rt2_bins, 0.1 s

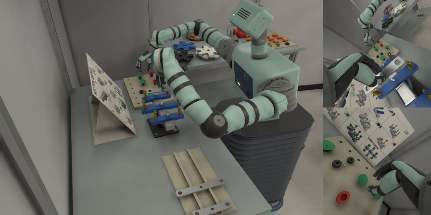R 537 -380 89, 0 0 -100, 99 12 0, 27, tips 13 20 104, 18 60 106, 3 59 105. L 505 10 201, -1 -1 -100, -11 99 -1, 12, tips 14 -25 104, 18 -50 105, 4 -51 105. Base. Camera 656 911 750, -13 -80 -58, -98 18 -3

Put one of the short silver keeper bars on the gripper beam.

0 128 128 128 128 128 128 169 128 128 128 128 128 128 128 128 128 131 113 128 128 128 128 255 128 128 128 128 128 128 128 128 128 128 128 128
